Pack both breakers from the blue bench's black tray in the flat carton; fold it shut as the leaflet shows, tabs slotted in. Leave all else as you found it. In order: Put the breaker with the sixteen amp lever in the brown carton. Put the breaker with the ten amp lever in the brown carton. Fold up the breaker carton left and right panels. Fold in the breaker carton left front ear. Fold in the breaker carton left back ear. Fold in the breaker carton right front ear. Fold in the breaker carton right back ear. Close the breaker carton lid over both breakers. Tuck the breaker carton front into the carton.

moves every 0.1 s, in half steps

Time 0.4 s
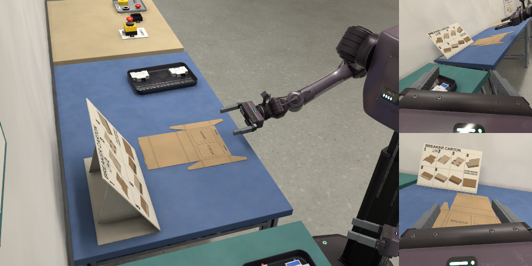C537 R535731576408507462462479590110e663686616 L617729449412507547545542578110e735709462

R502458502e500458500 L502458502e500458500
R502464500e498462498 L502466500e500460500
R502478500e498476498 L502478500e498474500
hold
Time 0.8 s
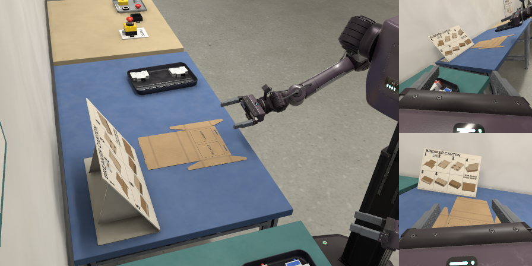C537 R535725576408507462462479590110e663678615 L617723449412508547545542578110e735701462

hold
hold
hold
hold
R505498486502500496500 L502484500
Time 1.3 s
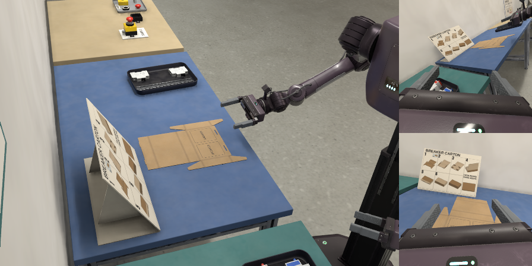C537 R535725576408507462462479590110e663678615 L617723449412508547545542578110e735701462

R507496465503498490500 L502470500498502500500
R510496439505496482500 L506468500492512495500
R514494417506496473500 L508474497483524489500
R518494396508496467500 L508486493477532486500e485478407
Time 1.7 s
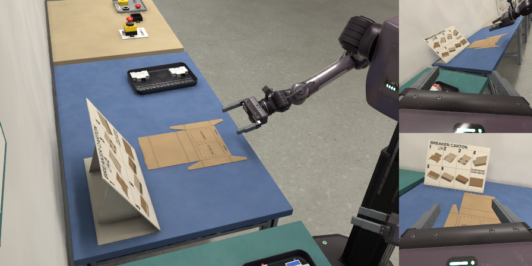C537 R537724564410520461457481588110e663676617 L618717449417514554554545571110e734700455

R520494386507494463500 L509500491473536484500e483460383
R521494382507494461500 L511506489471538482500e477444375
R526494386509494461497 L511506489471540482500e465436382
R528496388509496463500 L513506491471538484500e456434397
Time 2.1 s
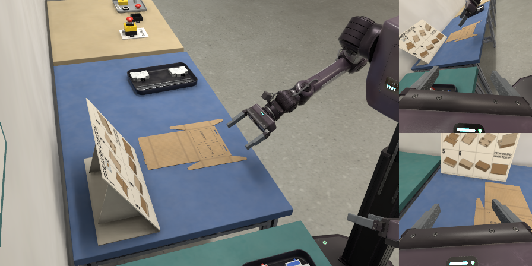C537 R543723538422547460449489585110e654682616 L620718447439538570577549541110e729689429

R526500388507500463496 L513506489469538484500e450438413
R526502386505506464506e389560460 L515506487467538486500e441442428
R524502386503514466500e353544465 L513506485467538490500e440446442
R520504396504522470500e348536445 L511504485468538494500e442450454
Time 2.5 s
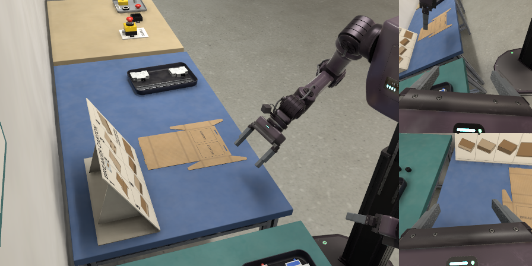C537 R548723512435568466452498588110e631694608 L623720444464560572589546506110e718675413

R519506404504526472500e358530418 L511502487468536496500e447450460
R521506406502530474500e371518405 L511502487470534498500e453448465
R519506410500534478500e396512393 L511502487472532500500e460448471
R516508413501538480500e423512377 L511502485470534502497e462448475
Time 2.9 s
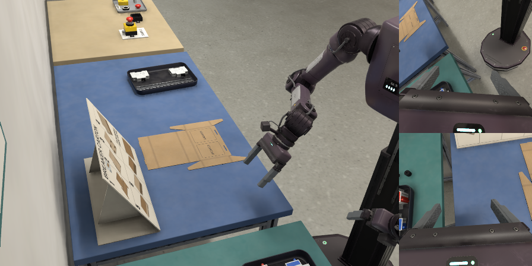C537 R551725492443580482474503597106e601697589 L625721441484576563587542472110e709664405

R517512408501540480500e446508364 L509502481468536504500e462448479
R517514408501544482500 L509502479466538506500e465454485
R516514411501546482500 L507502481467538510500e471460488
R518514416501546482500 L505502484469538512500e477460490
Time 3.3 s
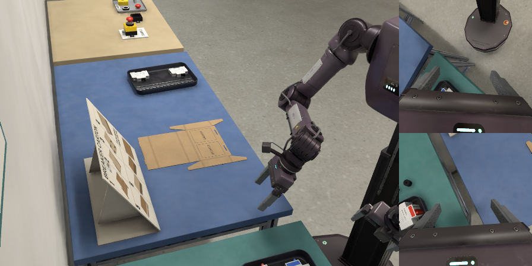C537 R555729471452588501509503600106e592697559 L626723436495589545572534440107e702654401

R520512422501544484500 L503500482469538514500e483460491
R517508435499536488500 L501500482471538518500e495460492
R513504455499526490500 L503500482471538520500e506462494
R508500475500516494500 L501498484474538522500e512472495
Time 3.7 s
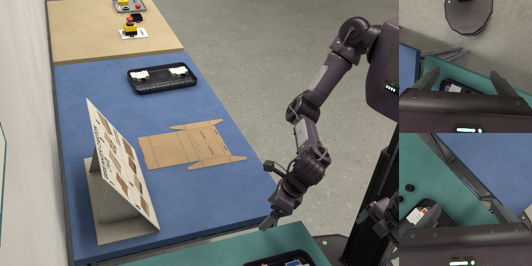C537 R558731456464592514536500593106e595693537 L627723431493597525546525415107e702645400

R505498492 L499498488476538524500
L497498486478538526500
L497496484478538526500
L497498484478536526500
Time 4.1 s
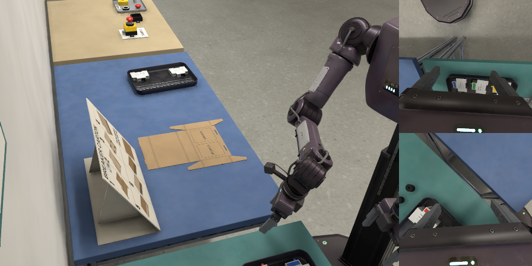C537 R559731455465592515539500592106e595693535 L627723427480597511515514402107e709643400

L497498486480534526500
L499496488484530521500
L500496494487522515500
L498498498493512509500
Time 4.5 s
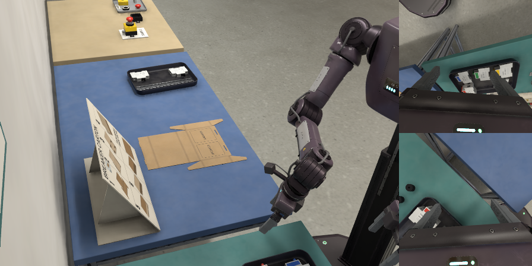C537 R559731455465592515539500592106e595693535 L626723423467594504491502400107e718642401

R498500504 L498498502496506504500
L500498502498502500503
L500498502500500500500
L500498502
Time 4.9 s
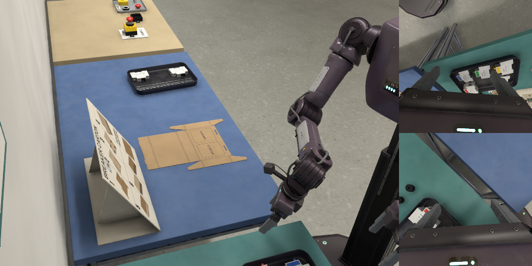C537 R559731455465592515539500592106e595693535 L626723423466594504488500401107e719642401

hold
L502498504500500500496
hold
hold
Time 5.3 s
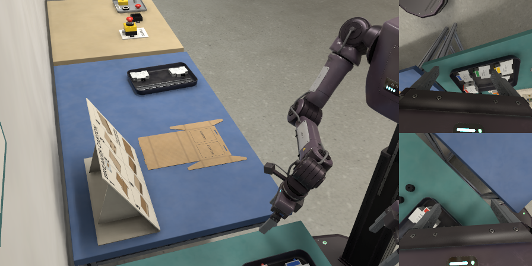C537 R559731455465592515539500592106e595693535 L626723423465594504489500401106e719642401

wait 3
L500498504
R500496506 L500498506
hold
hold
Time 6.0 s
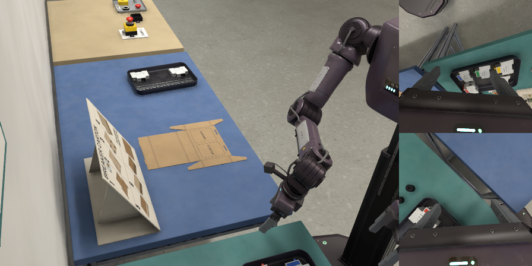C537 R559731455465592515539500592106e595693535 L626723424466594504489500401106e719642401

hold
B500498498
B500491493
B501480485
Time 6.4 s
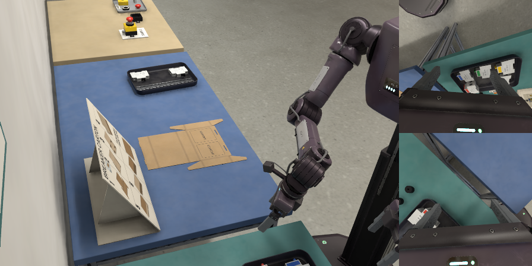C537 R558731457465592515539500592106e594693537 L625723425465594505488500401106e717642402

B501468477
B500458470
B500450464
L500496506 B500443458
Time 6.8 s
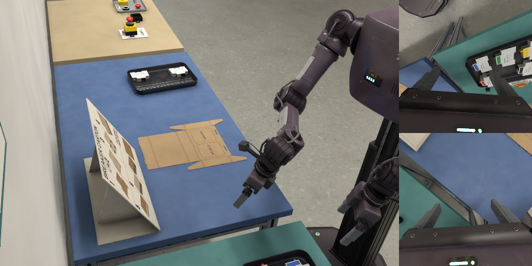C537 R540731483466592518547500588106e584694559 L604723445466594508479500402106e694642413

B500439455
B499436453
B499435453
B499437453
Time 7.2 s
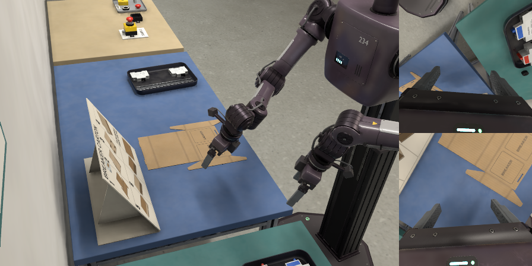C537 R519731526469592523560500580106e573693595 L577723479468594512465500406106e662642435

B500440455
B500445459
B500452465
B500461471
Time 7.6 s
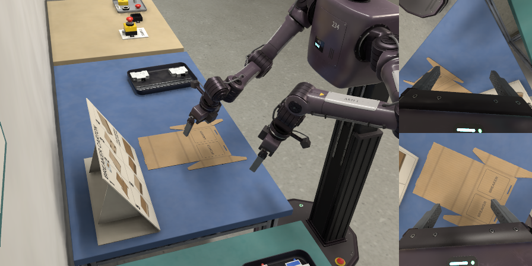C537 R505731567473593526569500572106e568693627 L556723513470594516454500411106e635642458

B501470478
B501481486
B501492494
B503496496
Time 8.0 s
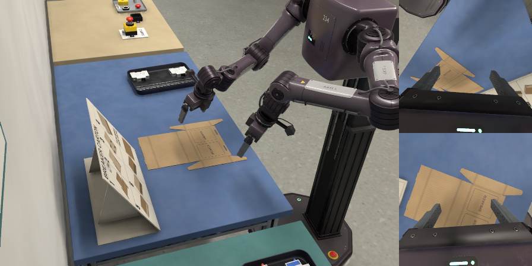C537 R501731583474593527573500569106e566693640 L550723526470594517449500414106e626642467

B509491492
B517483484
B524476477
B531469471
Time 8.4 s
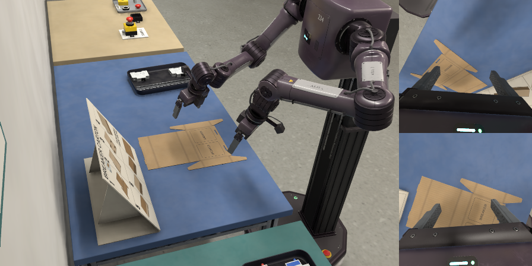C537 R493730592475592529575500566106e560693648 L540723533471594519446500416106e611642473

B536463467
B539458463
B542455460
B544453457
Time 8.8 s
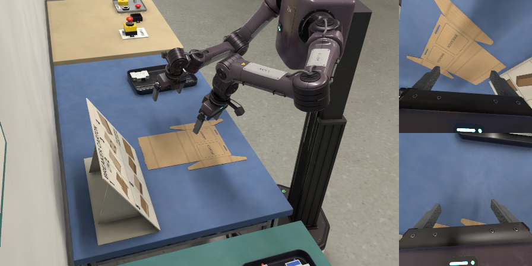C537 R472731623478592532582500557106e546693671 L511723560473594522437500423106e577642491

B545452456
B545452456
B544454458
B542456460
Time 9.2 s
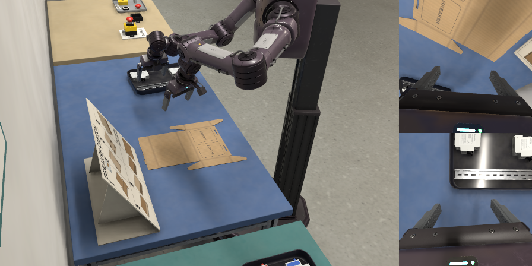C537 R452731663483592534589500545106e532693699 L483723595477594525427500432106e539642517

B538460464
B533465468
B528472473
B522478479
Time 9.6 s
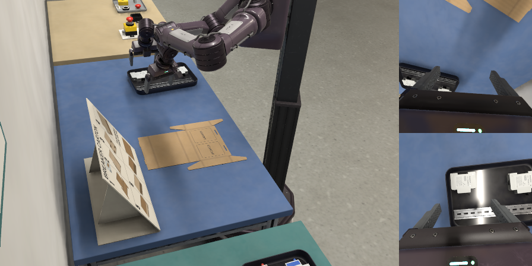C537 R441731694486592535593500536106e524693722 L465723623479594527420500440106e513642539

B515485486
B508492493
hold
hold
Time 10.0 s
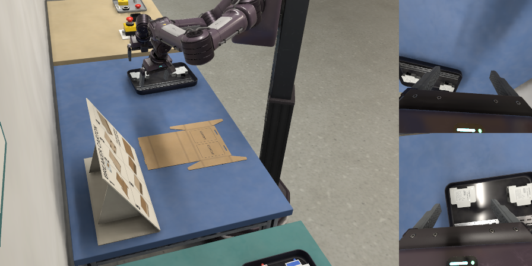C537 R439731702487592536594500533106e522693728 L460723631480594528419500442106e506642546

hold
hold
hold
hold
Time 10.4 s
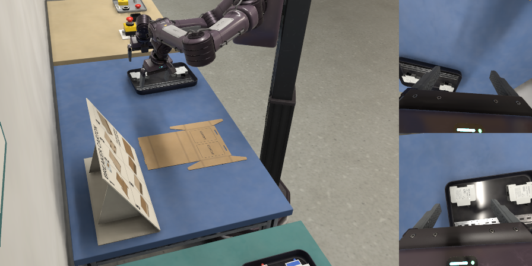C537 R439731701487592536594500533106e522693728 L461723630480594528419500442106e506642546

hold
hold
hold
R500510504500500500503
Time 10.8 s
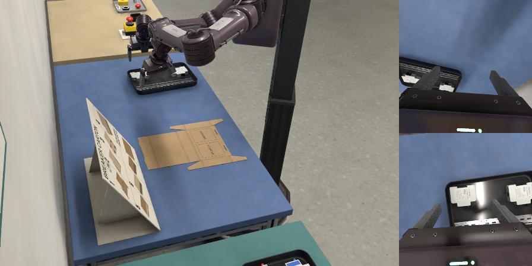C537 R439731701487592536594500533106e522693728 L461723630480594528419500442106e506642546

R497524510500500500494
R493540515500498500500
R491548517500498500490
R491552517
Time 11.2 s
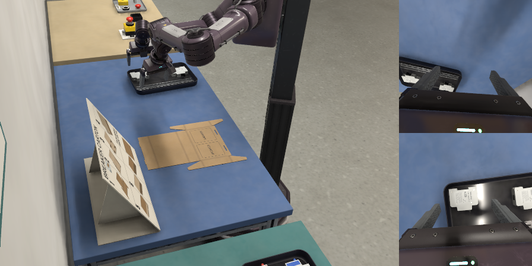C537 R437739704487592536594499534101e524695726 L460723630480594528419500442106e506642546

R491552517498498502493
R493542515
R497528512
R500514506500498500500
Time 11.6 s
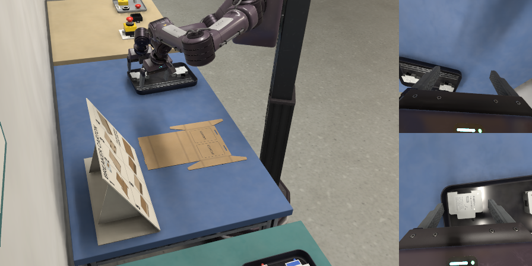C537 R435749707487592536594500535094e525696724 L461723630480594528419500442106e506642546

hold
hold
R502498502
R502500502
R502506504500502500500
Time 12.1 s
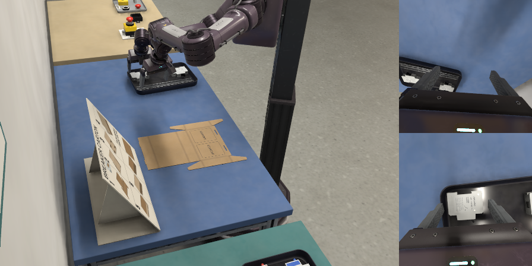C537 R435749707487592536593500535094e525696724 L461723630480594528419500442106e506642546

R504512506
R504516506
R502520504
R502520502
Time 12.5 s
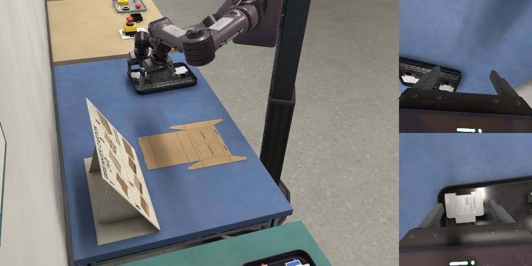C537 R435753708487592536594500535094e525696723 L461723630480594528419500442106e506642546

R504520502
R502518502
R502516502
R502508502
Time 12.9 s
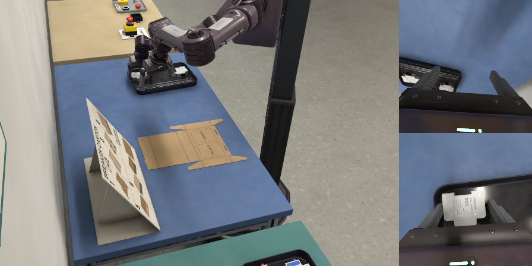C537 R435758708487592536594500535093e525696722 L461723630480594528419500442106e506642546

hold
R502500502
R502498502500500500478
hold
hold
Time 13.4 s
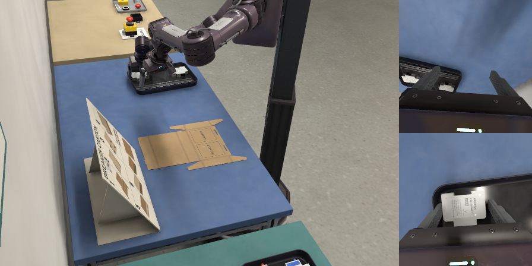C537 R435758708487592536594500535094e526696722 L461723630480594528419500442106e506642546

hold
hold
hold
hold
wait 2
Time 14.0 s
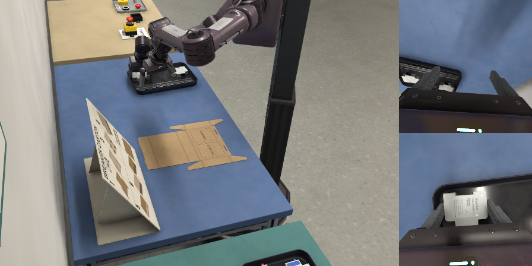C537 R435758708487592536594500535086e526696722 L461723630480594528419500442106e506642546

Re496498504
hold
Re495496510
hold
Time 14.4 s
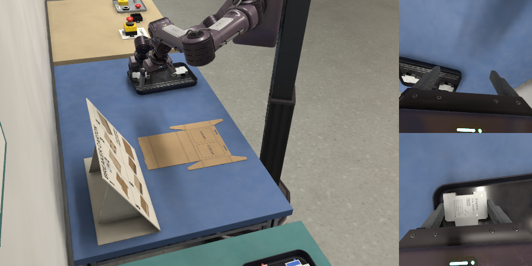C537 R435758708487592536594500535086e526696724 L461723630480594528419500442106e506642546

Re491492509
R502500500
Re484488505
Re480484505
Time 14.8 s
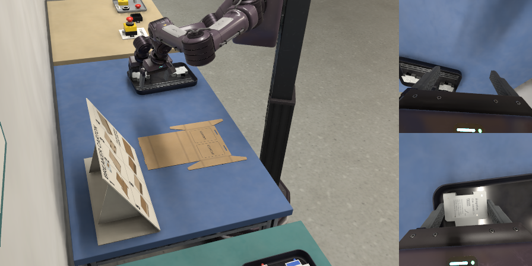C537 R435758708487592536594500535086e524695726 L461723630480594528419500442106e506642546

Re480484505
Re478482504
Re476480502
Re474478502
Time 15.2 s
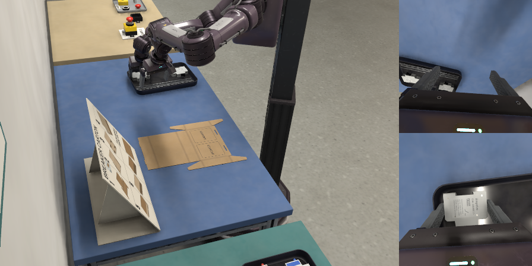C537 R435758708487592536594500535086e520692727 L461723630480594528419500442106e506642546

Re470474502
Re468470500
Re468468500
Re468466500
